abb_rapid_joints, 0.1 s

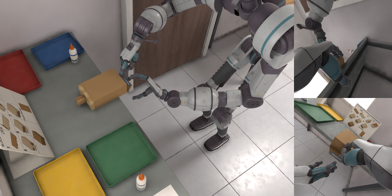R joints 31 47 -11 131 36 -74 22, 591 -261 829, 7 2 -100, 96 26 8, 0, tips 45 96 117, 40 135 151, 7 50 80. L joints 20 -1 -32 91 -25 27 -19, 594 -206 711, 94 -32 -16, 8 62 -78, 100, tips 21 2 154, 30 -118 155, 6 -118 155. Torso joints 424. Base. Camera 1064 711 2030, -31 -50 -81, -87 49 3
T_ROB_R: MoveAbsJ [31.1,46.6,-11.0,131.1,35.7,-74.1,22.2], vmax, fine, tool0;
T_ROB_R: g_MoveTo 0.0;
T_ROB_R: Set_thumb [44.6,95.9,117.2];
T_ROB_R: Set_index [39.9,135.1,150.7];
T_ROB_R: Set_middle [7.3,49.9,80.4];
T_ROB_L: MoveAbsJ [19.9,-0.9,-31.9,91.2,-25.3,27.2,-18.5], vmax, fine, tool0;
T_ROB_L: g_MoveTo 99.7;
T_ROB_L: Set_thumb [21.5,1.9,153.5];
T_ROB_L: Set_index [29.5,-118.1,154.8];
T_ROB_L: Set_middle [5.8,-118.1,154.7];
Set_torso [424.0];
Set_base [0.0,0.0,0.0];

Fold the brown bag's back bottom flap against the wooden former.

T_ROB_R: MoveAbsJ [31.1,46.5,-11.1,130.9,35.6,-74.1,22.2], vmax, fine, tool0;
T_ROB_R: Set_thumb [44.6,95.9,117.1];
T_ROB_R: Set_index [39.9,137.1,149.7];
T_ROB_R: Set_middle [7.3,49.9,80.3];
T_ROB_L: MoveAbsJ [23.3,-1.1,-31.7,84.0,-17.7,36.0,-11.6], vmax, fine, tool0;
T_ROB_L: Set_thumb [21.5,1.8,153.5];
T_ROB_L: Set_index [29.5,-118.3,154.8];
T_ROB_L: Set_middle [5.9,-118.8,154.3];
Set_base [0.0,0.1,0.0];
